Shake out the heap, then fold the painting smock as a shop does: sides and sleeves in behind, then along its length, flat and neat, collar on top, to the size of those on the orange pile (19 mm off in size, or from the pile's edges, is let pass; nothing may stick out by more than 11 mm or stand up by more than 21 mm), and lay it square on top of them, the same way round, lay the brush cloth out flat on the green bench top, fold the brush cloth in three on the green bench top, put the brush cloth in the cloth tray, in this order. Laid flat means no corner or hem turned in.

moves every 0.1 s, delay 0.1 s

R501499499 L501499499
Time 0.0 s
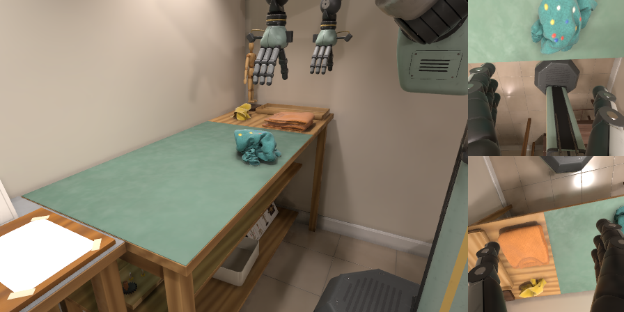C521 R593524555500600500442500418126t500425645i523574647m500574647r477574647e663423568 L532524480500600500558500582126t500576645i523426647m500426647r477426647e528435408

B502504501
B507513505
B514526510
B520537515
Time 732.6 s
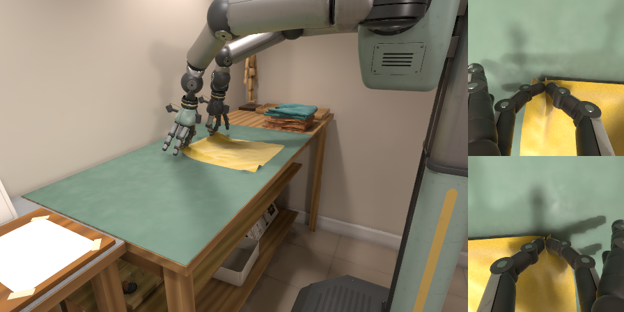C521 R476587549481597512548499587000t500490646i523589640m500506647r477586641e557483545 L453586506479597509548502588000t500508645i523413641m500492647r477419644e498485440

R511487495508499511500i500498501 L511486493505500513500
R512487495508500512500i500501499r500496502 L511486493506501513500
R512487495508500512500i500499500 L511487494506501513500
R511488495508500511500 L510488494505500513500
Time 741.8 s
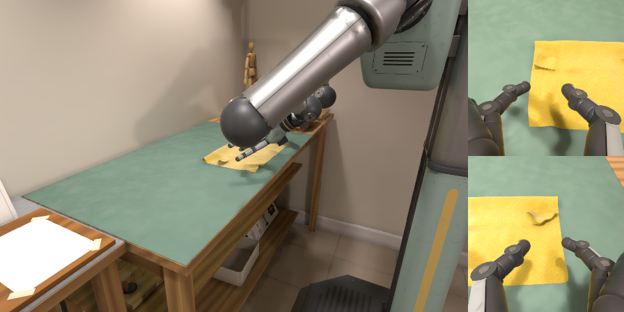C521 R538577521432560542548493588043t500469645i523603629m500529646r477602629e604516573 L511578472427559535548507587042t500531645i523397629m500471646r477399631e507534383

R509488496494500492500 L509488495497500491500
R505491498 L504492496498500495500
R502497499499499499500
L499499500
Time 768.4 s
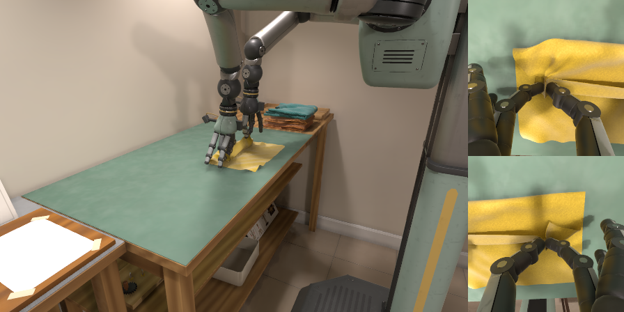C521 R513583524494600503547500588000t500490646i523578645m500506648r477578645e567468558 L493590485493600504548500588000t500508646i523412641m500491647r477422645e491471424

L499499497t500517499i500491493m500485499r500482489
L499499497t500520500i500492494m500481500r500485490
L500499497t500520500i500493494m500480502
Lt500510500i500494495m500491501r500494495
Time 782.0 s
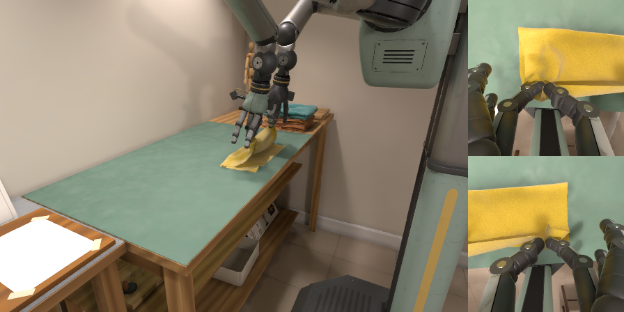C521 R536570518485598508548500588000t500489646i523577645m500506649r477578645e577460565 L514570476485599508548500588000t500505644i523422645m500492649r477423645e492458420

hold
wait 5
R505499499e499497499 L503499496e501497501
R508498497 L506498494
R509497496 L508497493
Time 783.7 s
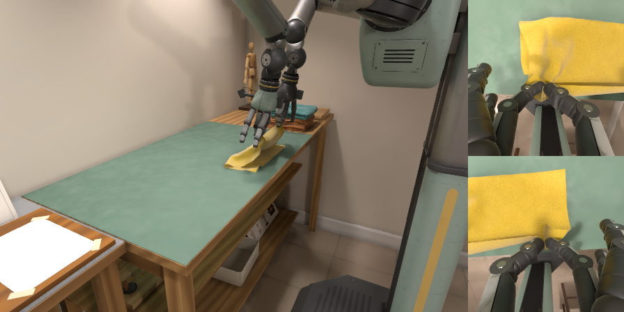C521 R543568514484598508548500587000t500489646i523577645m500506649r477578645e577458565 L521568473485599508548500588000t500506644i523422645m500492649r477423645e493456420

hold
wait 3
R503500499 L502501497
R506501498 L504501496
R507501498 L505501495
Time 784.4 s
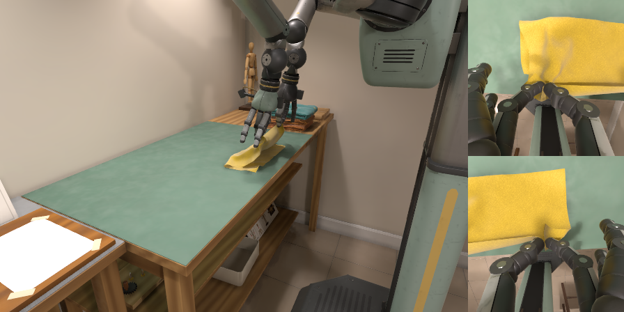C521 R544568514485598508548500587000t500489646i523577645m500506649r477578645e577458564 L521568472485599508548500588000t500506644i523422645m500492649r477423645e493456421

R506501498 L505502495
R504504499500500499500 L503505496
R502508501 L500508497499500499500
R500510502500500498500 L498510498
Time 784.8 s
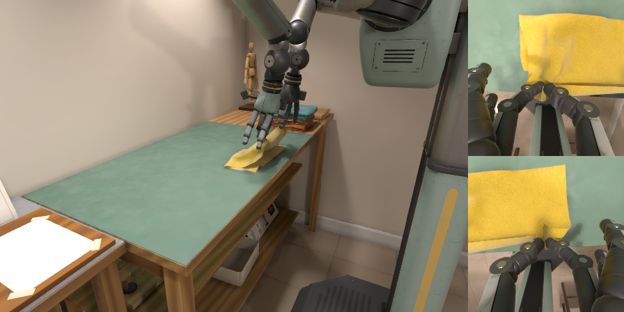C521 R546570512485599508548500588000t500489646i523577645m500506649r477578645e577459564 L523569471485599508548500588000t500506644i523422645m500492649r477423645e493457421

R499510502 L497510498499500499500
R499510502500500499500 L497510498499500499500
R499510502499500498500 L497510498499500499500
R497508503 L496508499498500498500
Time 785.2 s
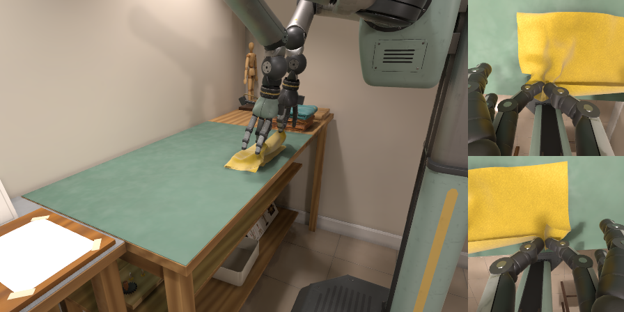C521 R545574513487599507548500588000t500489647i523577645m500506649r477578645e576462565 L522574472487599507548500588000t500506644i523422645m500492649r477423645e492460421

R494506505499501498500 L493506500498500497500
R493506505499500497500 L492506501498500498500
R493506504499500497500 L492506500498500498500
R494506504499500497500m500482491 L492506500498500498500
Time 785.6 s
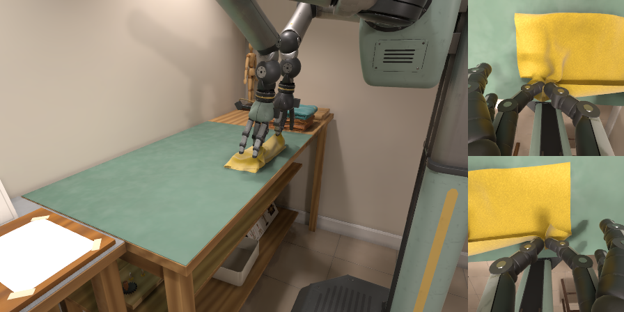C521 R543577514489599505548501588000t500488647i523577645m500505649r477578645e576465565 L520576472490599506548500588000t500506645i523422645m500492649r477423645e491463420

R494506504499500497500 L493506501498500498500
R494506504499501497500 L493506501498500498500
R494506505 L492506502498500497500
R494505506499500497500 L491505502498500497500
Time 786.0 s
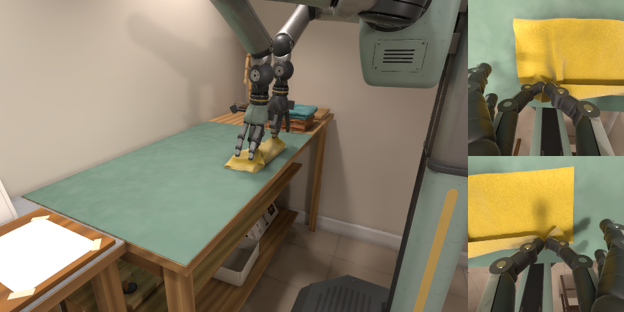C521 R539580515494600503548501588000t500488647i523577645m500505649r477578645e575467565 L517579474494600503548500588000t500506645i523422645m500492649r477423645e491465420

R492504506499500497500 L490504502498501497500
R492503505499500497500e496500496 L490503502498501497500
R492503505499500497500 L490503501498500497500e500501501
R492502506499500497500 L490503501498500497500
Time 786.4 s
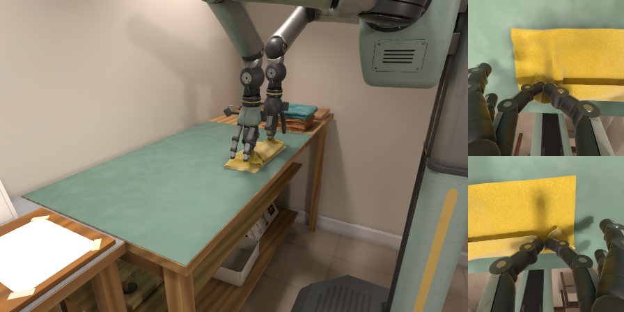C521 R536582517497600501548501588000t500488647i523577645m500505649r477578645e574468564 L513581476498600501548500587000t500506645i523422645m500492649r477423645e491467420

R493503506499500496500 L491504502498500498500
R493504506499500496500 L491505502498500498500
R492503506499501497500 L491504502498500497500
R496502505 L494502501
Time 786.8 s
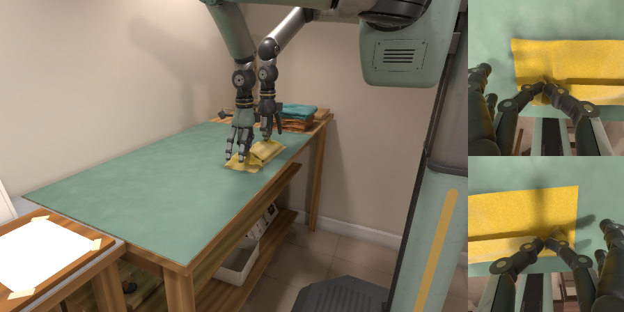C521 R531584519503600498548500588000t500488647i523577645m500505649r477578645e572468563 L509583478503600498548500588000t500506645i523422645m500492649r477423645e491467421

hold
hold
R502499501 L500500497
L499499497
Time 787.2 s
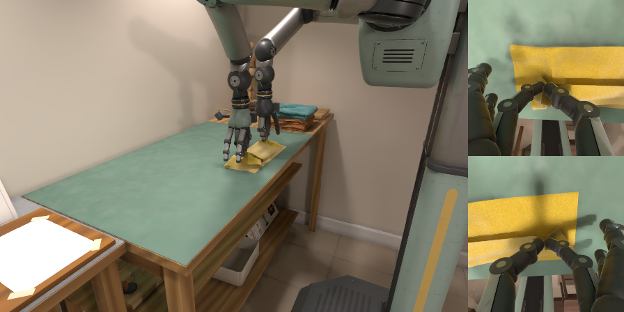C521 R530584520504600497548501588000t500488647i523577645m500505649r477578645e572469562 L507584478505600497548500588000t500506645i523422645m500492649r477423645e491468422

R502494501501500501500 L500494497500500502500
R504488501502500502500 L502488497501500503500
R505484501503500503500 L503485497502500504500
R505484500503500504500 L503485496502500504500
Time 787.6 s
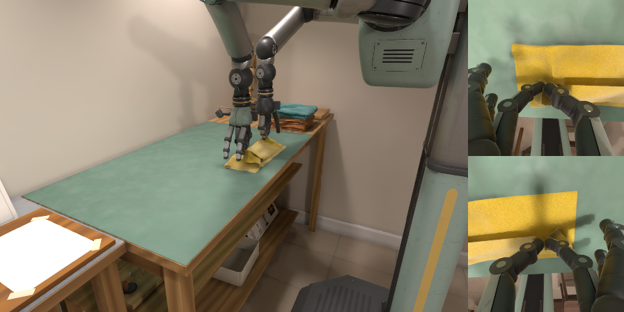C521 R530582520502600498548501588000t500488647i523577645m500505649r477578645e573467563 L508581478503600499548500588000t500506645i523422645m500492649r477423645e491466421

R504484499502500504500 L503485496501500504500
R503484500502501503500 L502485497501500504500
R504485501503501503500 L502486498501500504500
R504485501503500503500 L502486498502500504500
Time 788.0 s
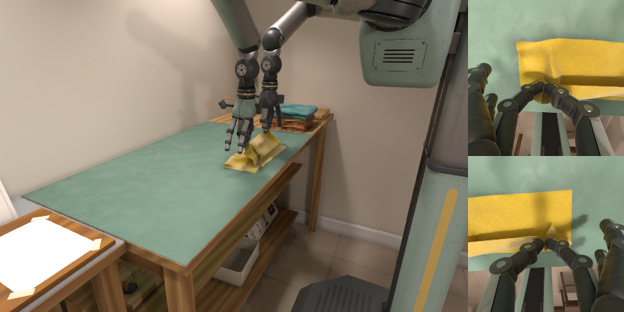C521 R532575519496600501548501588000t500488647i523577645m500505649r477578645e575463564 L509575478497600502548500588000t500506645i523422645m500492649r477423645e491462419

R504484500502500503500 L503486497502500503500
R504483499502500504500 L502485497501500503500
R502483500502500503500 L501485498501500504500
R501484502502500502500 L500485499501500503500
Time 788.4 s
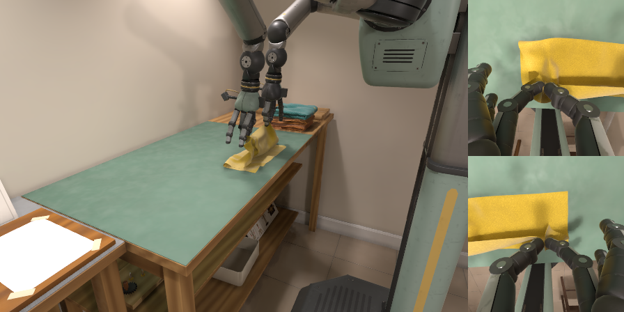C521 R533568519491599504548501588000t500488647i523577645m500505649r477578645e578458565 L510569478492600505548500588000t500506645i523422645m500492649r477423645e492457417

R500483502502500502500 L498485499501500502500
R499483501502501502500 L498485499501500503500e504487498
R499483502502501502500 L498485498
R500482502502500502500 L498484499500500502500
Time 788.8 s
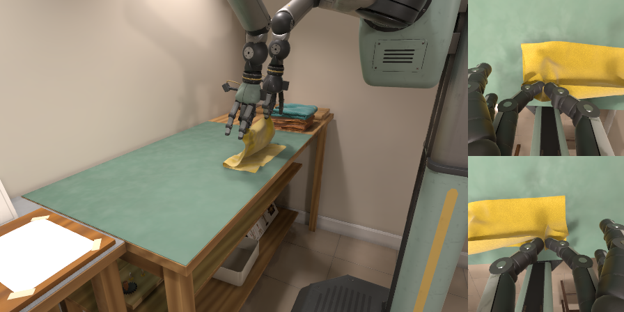C521 R532561519487599506548501588000t500488647i523577645m500505649r477578645e580454565 L509562478487599507548500588000t500506645i523422645m500492649r477423645e493452416

R499481502502500502500e505486498 L498484499501500503500
R500483502502500502500 L498485498501500503500
R500483502502500502500 L498484499501500503500
R500484502502501502500 L498486499
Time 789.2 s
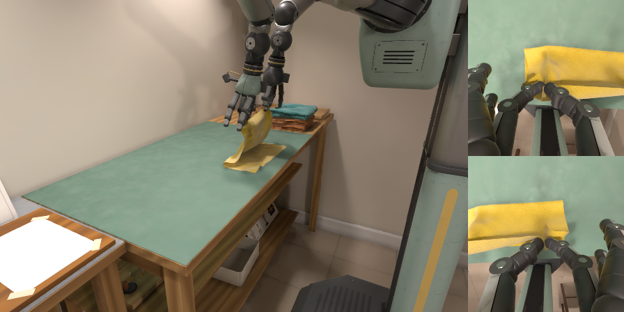C521 R531554520484598509548500588000t500488647i523577645m500505649r477578645e582448565 L508556479484598509548500588000t500506645i523422645m500492649r477423645e494448414

R501490502 L498491498500500502500
hold
R501499501500500500500
L500500498
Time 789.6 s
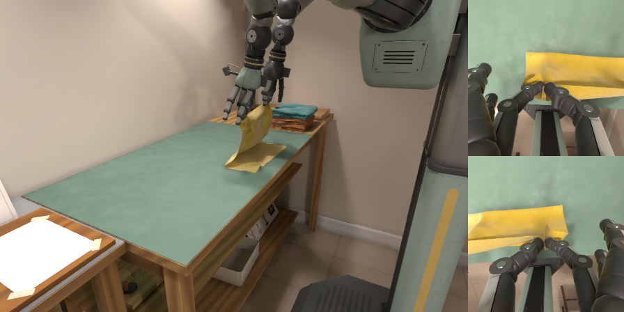C521 R531549520482598510548500588000t500488647i523577645m500505649r477578645e584446565 L508552479482598510548500588000t500506645i523422645m500492649r477423645e495445413

R502499501
hold
hold
hold
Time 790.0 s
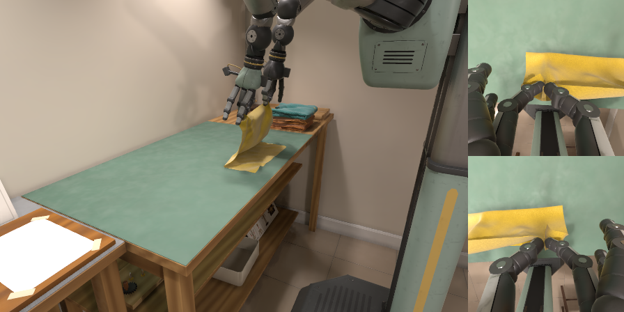C521 R531549520482598510548500588000t500488647i523577645m500505649r477578645e584446565 L508552479482598510548500588000t500506645i523422645m500492649r477423645e495445414

hold
hold
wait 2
R502497500 L501498497
R503494499 L502497496
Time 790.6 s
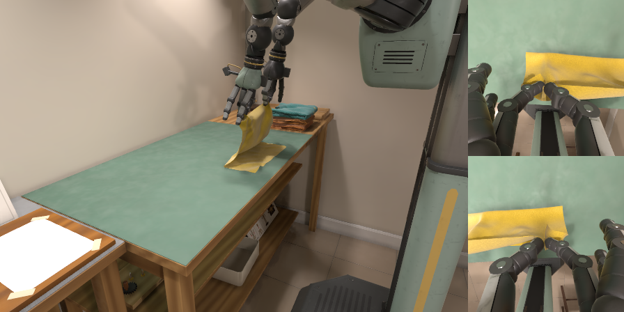C521 R531549520482598510548500588000t500488647i523577645m500505649r477578645e584446565 L508552479482598510548500588000t500506645i523422645m500492649r477423645e495445414

R504493499 L502496496
R505494499 L502496496
R505494499 L502495496
R505493499 L502495496
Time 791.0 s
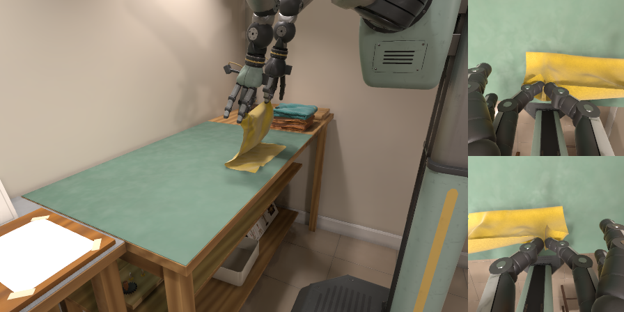C521 R532547519481598510548501588000t500488647i523577645m500505649r477578645e585445565 L509550478482598510548500588000t500506645i523422645m500492649r477423645e495444413

L502497497
hold
hold
R501499501
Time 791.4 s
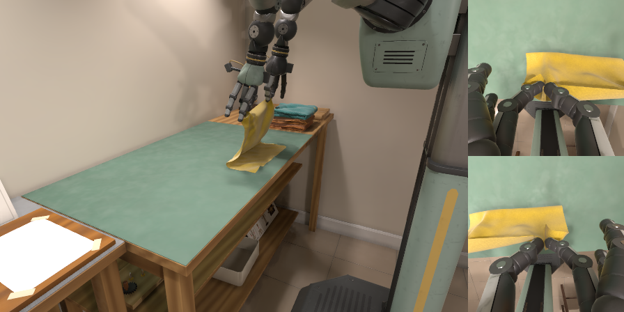C521 R533545519481598510548500588000t500488647i523577645m500505649r477578645e586444565 L509549478482598510548500588000t500506645i523422645m500492649r477423645e496443413

hold
hold
hold
hold
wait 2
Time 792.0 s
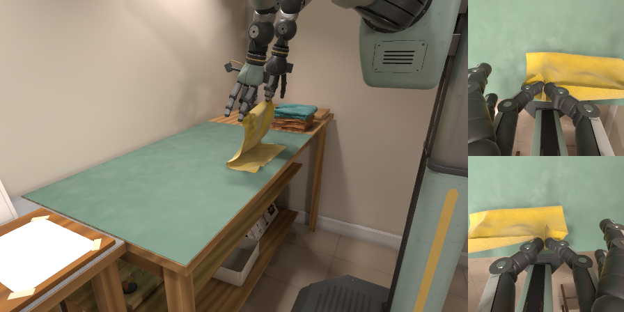C521 R533545519482598510548500588000t500488647i523577645m500505649r477578645e586444565 L509549478482598510548500588000t500506645i523422645m500492649r477423645e496443413

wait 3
R504502499 L502503496
R506505497 L505505494
R507506497 L506506494
R507505497 L506505494
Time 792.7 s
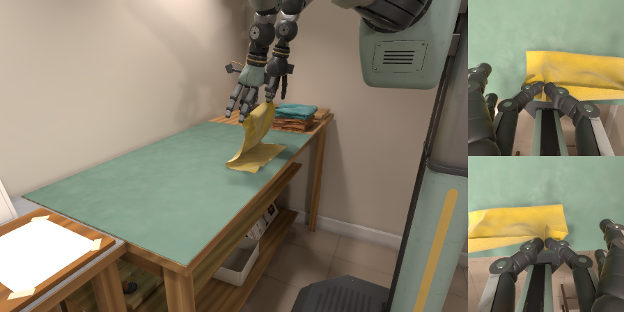C521 R534547518482598510548501588000t500488647i523577645m500505649r477578645e585444565 L510550477482598510548500588000t500506645i523422645m500492649r477423645e495444413

R508506497 L506505494
R508507497 L506505494
R507506497 L506505494
R507505497 L506505494
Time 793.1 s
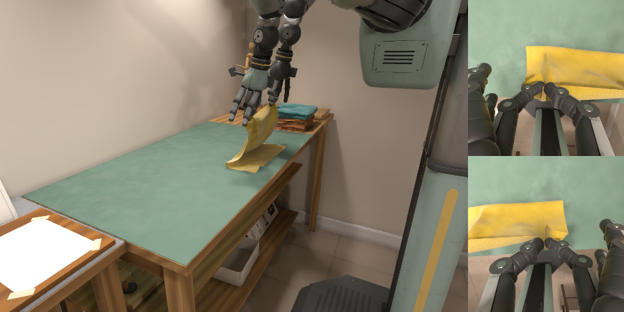C521 R536549517481598510548501588000t500488647i523577645m500505649r477578645e584446565 L513552476481598510548500588000t500506645i523422645m500492649r477423645e495445414

R507505497 L506506495
R507506497 L506506495
R507507497 L506507494
R507508497 L505508494
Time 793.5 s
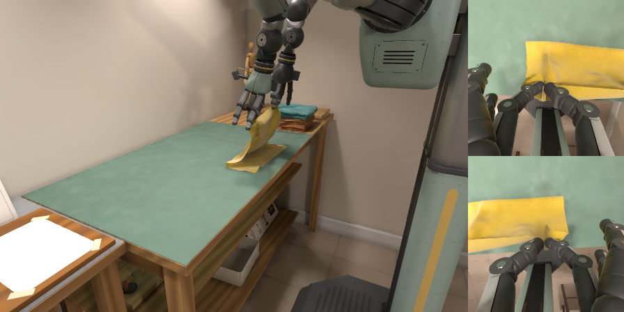C521 R539552515481598510548500588000t500488647i523577645m500505649r477578645e583447564 L515555474481598510548500588000t500506645i523422645m500492649r477423645e495447415

R507508497e495503498 L505508494
R507508497 L506508494
R506508498 L506509495
R506509498 L505509495
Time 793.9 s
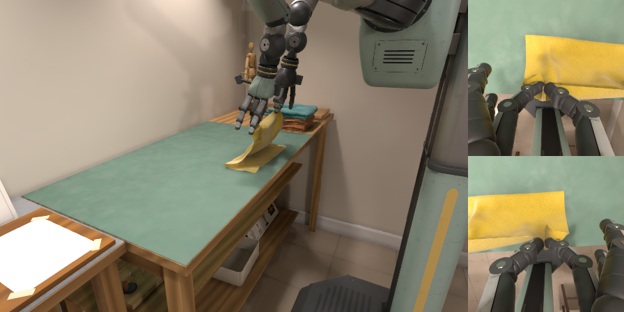C521 R541556514481598510548500588000t500488647i523577645m500505649r477578645e581448564 L518558473481598510548500588000t500506645i523422645m500492649r477423645e494449416

R506508498 L505509495
R507508498 L505509495
R507508497 L505509495499500499500
R507509497500500499500 L505509495
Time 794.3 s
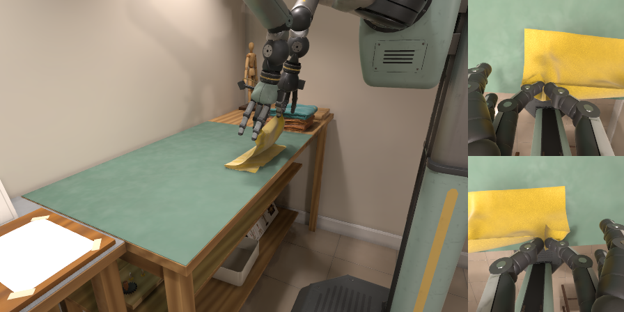C521 R543559512482598510548500588000t500488647i523577645m500505648r477578645e579451563 L520562471482598510548500588000t500506645i523422645m500492649r477423645e494451418

R507510497 L505509495499500499500e500504504
R506510498500500499500 L505509495
R506509498500500499500 L504508496499500499500
R507510497500501498500 L505509495
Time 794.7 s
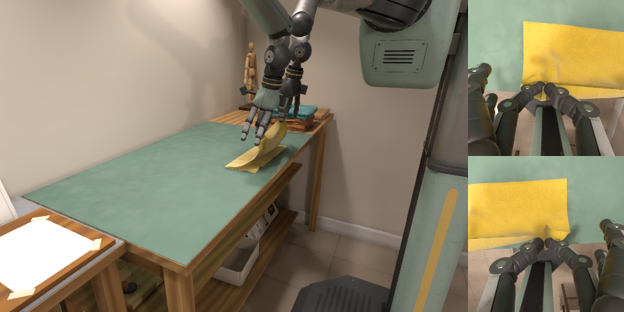C521 R545564511482598509548500588000t500488647i523577645m500505649r477578645e577454563 L522566470483598509548500588000t500506645i523422645m500492649r477423645e493453419

R507509497 L505509495499500499500
R506509498500500499500 L505508495
R504509500 L502508496499500499500
R501508502499500499500 L500508498
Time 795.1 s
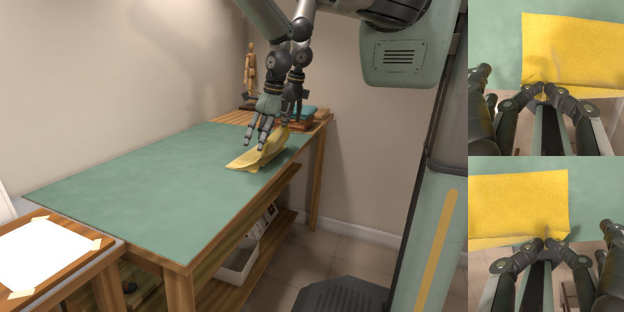C521 R548568510484598509548500588000t500488647i523577645m500505649r477578645e575458562 L524570469485598509548500588000t500506645i523422645m500492649r477423645e493456421

R500509502 L499508499499500499500
R499509502500500498500 L499507499
R498509502 L498507499499500499500
R499508502500501499500 L498507499
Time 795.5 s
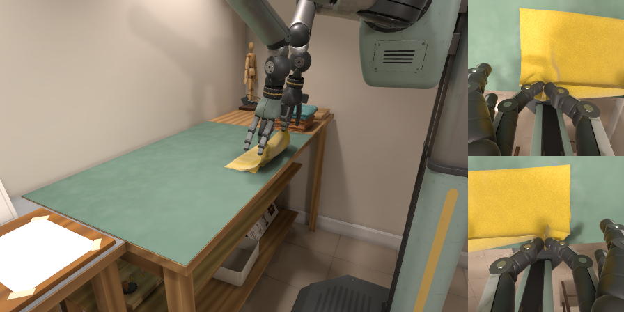C521 R547572510486599507548500588000t500488647i523577645m500505649r477578645e575461563 L524573469486599508548500588000t500506645i523422645m500492649r477423645e492459421

R499508502500501499500 L499507498499500499500
R499508502500500499500 L499507498
R497507503499500498500e500503501 L496506500498500499500
R494506505499500498500 L493505501498500499500
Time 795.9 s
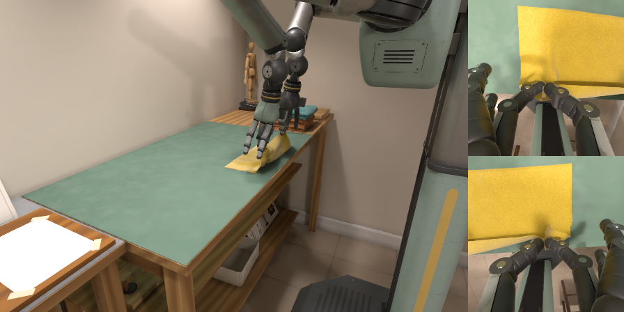C521 R546576511487599507548500588000t500488647i523577645m500505649r477578645e574464563 L523576469488599507548500588000t500506645i523422645m500492649r477423645e492462421

R493505505499500498500 L492504502499500498500
R494505505499500498500 L493504502499500498500
R494504505500500498500 L492504502498500498500
R494505505500500498500 L493505502
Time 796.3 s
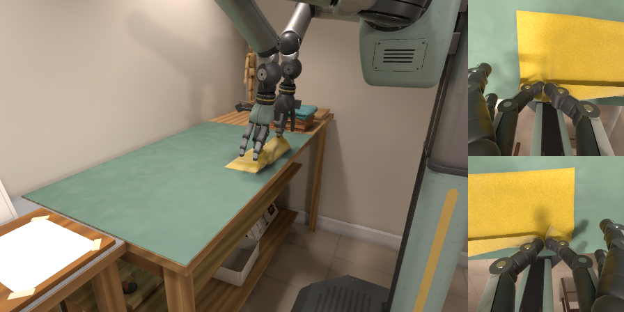C521 R543578512490599505548501588000t500488647i523577645m500505648r477578645e574465564 L520578471490599506548500588000t500506645i523422645m500492649r477423645e491463420

R493505506499501498500 L493505502499500498500
R493504507499501498500 L493504503499500498500
R494504506499500498500 L493504502498500498500
R494505505499500498500 L493504502498500498500
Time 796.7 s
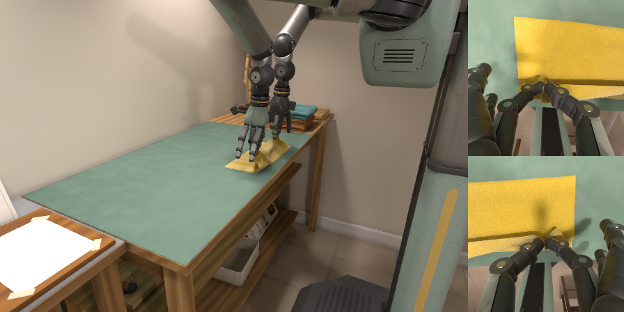C521 R540580514493600503548501588000t500488647i523577645m500505648r477578645e574466564 L517580473494600504548500588000t500506645i523422645m500492649r477423645e491465419

R493504505499500497500 L491504503498500498500
R491503506499500497500 L490503503498500498500
R491503506499500497500 L490503503498500497500
R492503506499500497500 L490503503498500497500
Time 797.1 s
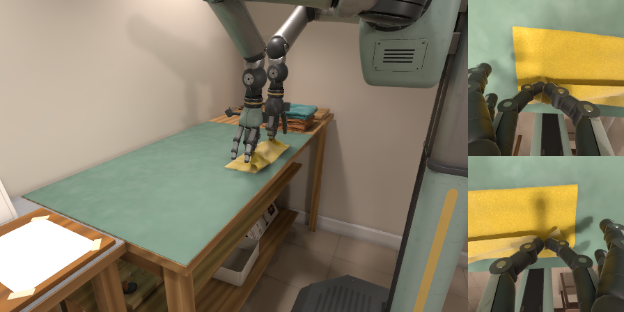C521 R536582516497600501548501588000t500488647i523577645m500505648r477578645e574468564 L513582475497600501548500588000t500506645i523422645m500492649r477423645e491466420

R491502506499500497500 L490503503498500497500
R491502506499501497500 L490503503498501497500
R492503506499501497500 L490503504498501497500
R492503506499500497500 L491502504498500497500
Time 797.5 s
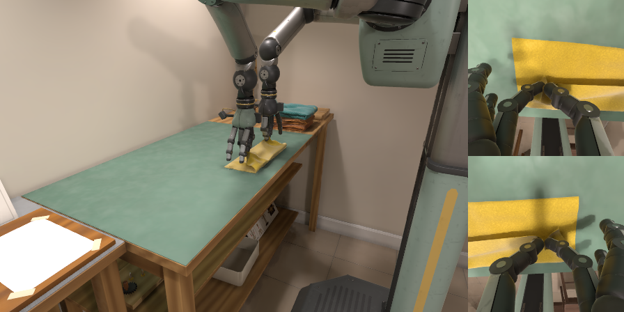C521 R532583519501600499548500588000t500488647i523577645m500505649r477578645e573469563 L509583477502600499548500588000t500506645i523422645m500492649r477423645e491468421

R495502504499500498500 L495501501
R499500502
L500500498
hold
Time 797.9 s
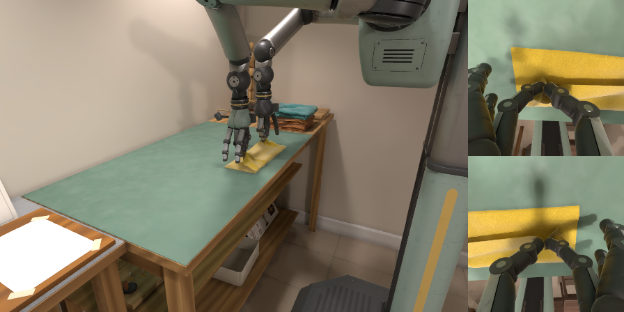C521 R529585520504600497548501588000t500488647i523577645m500505649r477578645e572470562 L507584479505600497548500588000t500506645i523422645m500492649r477423645e491468422

hold
R499501502500500499500 L499502500
R497503502500500498500 L499503502
R497503502499500498500 L499504502
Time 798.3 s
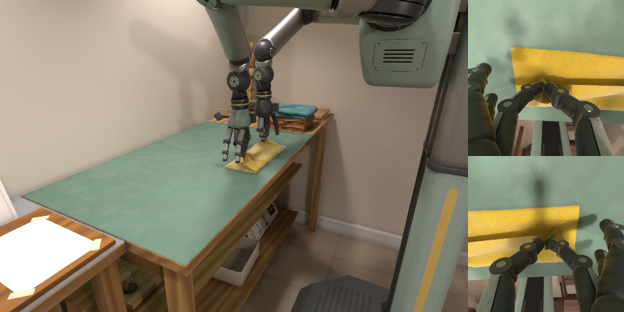C521 R529585520504600497548501588000t500488647i523577645m500505649r477578645e571470562 L507584479505600497548500588000t500506645i523422645m500492649r477423645e491469422

R497502502499500498500 L499503503499500499500
R497503501499500498500 L499503504
R497504501499500498500 L499503504
R497504501499500498500 L500503503
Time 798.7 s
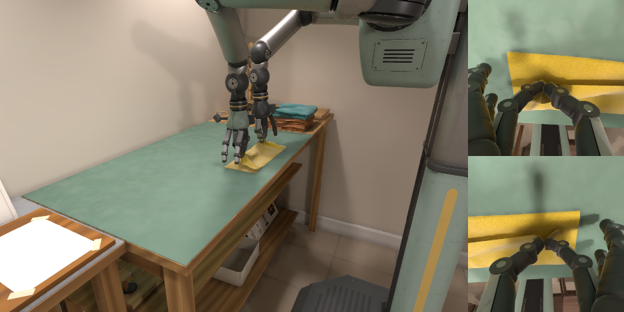C521 R527586521508600495548500588000t500488646i523577645m500505649r477578645e570471561 L506586481506600496548501588000t500506644i523422645m500491649r477423645e492470424

R497503501 L500503503
R497504501500500499500 L499504503
R497504501499500499500 L499504503
R497504500499500499500 L499504503
